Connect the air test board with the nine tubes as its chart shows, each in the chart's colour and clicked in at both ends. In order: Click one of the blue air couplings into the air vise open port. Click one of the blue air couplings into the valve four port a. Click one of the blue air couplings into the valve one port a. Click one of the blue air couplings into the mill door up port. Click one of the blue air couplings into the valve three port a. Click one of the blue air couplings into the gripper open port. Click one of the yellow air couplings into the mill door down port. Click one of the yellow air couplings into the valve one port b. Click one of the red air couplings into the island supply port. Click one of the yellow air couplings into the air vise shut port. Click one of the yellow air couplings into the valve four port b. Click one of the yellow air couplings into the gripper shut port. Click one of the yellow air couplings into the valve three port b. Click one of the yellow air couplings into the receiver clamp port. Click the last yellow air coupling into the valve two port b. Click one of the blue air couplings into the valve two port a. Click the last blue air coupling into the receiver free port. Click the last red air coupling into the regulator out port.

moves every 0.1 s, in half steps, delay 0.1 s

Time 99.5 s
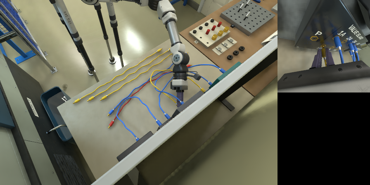C565 R552671310498546411448424462013e527624447

R508500491
R510500490
R511502491
R511500491
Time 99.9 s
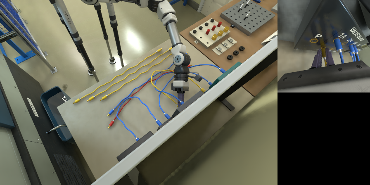C565 R552671309498546411448423462013e526625445

R514500488
R515500486
R516500484
hold
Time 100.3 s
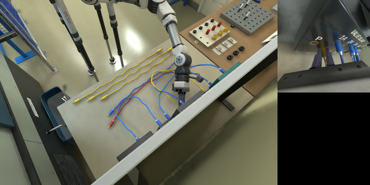C565 R553671308497546411448423462013e526626444

hold
R510500492
R508500496
R507500497
R503500500
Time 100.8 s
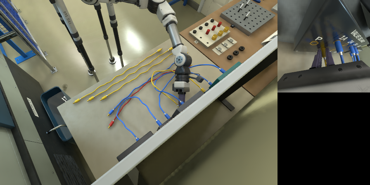C565 R553671308497546411448423462013e526626444

hold
hold
R502500501
R500500503
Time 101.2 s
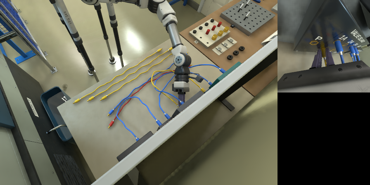C565 R553671308498546411448423462013e526626444

hold
hold
R500500503500500500514
R500500503500500500510
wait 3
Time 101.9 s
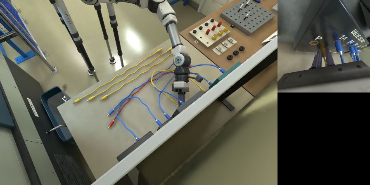C565 R553671308499545411448423462017e526626444

hold
hold
hold
R489498516
R480496532
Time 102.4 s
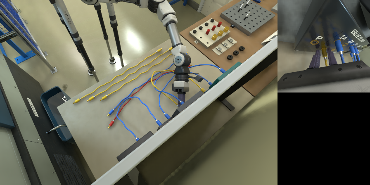C565 R553671308499545411448423462023e526626444

R480490542
R487482542
R501476540
R511470540
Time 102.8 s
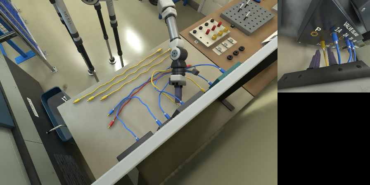C565 R550669317499545411448424462023e527621453

R519468540
R523466538
R520462534503498500500
R518454527507496497500
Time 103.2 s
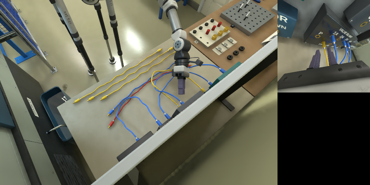C565 R554662325499545411448423462023e527618461

R512440518511494495500
R508434510515492493500
R500454503512494494500e492440494
R499482502e500504507
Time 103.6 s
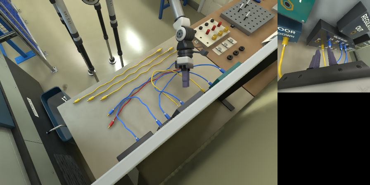C565 R556650328505552415447429453023e526602462

Re508546510
Re508558510
Re507566507
Re504570508
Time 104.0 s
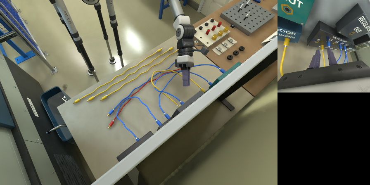C565 R556650328506553416447430452023e526607464

hold
hold
R498488503503498500506
R494462513511494495500
